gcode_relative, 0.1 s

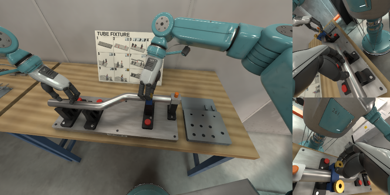R 443 -78 1027, 0 -1 -100, -74 67 -1, 19, tips 14 32 123, 23 65 125, 4 66 125. L 486 250 1009, 4 17 -98, 19 97 17, 30, tips 15 -24 125, 24 -69 125, 6 -69 125. Base. Camera 153 -14 1337, 66 -11 -74, -17 -99 0

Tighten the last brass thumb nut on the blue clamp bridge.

T1 G91 G1 X0.0 Y0.0 Z0.0 A0.0 B0.0 C0.0 S19.1
T1 M100 (thumb) -1.5 -5.2 1.1
T1 M100 (index) 0.4 3.6 0.5
T1 M100 (middle) 0.1 2.5 0.5
T2 G91 G1 X0.0 Y0.0 Z0.0 A0.0 B0.0 C0.0 S32.0
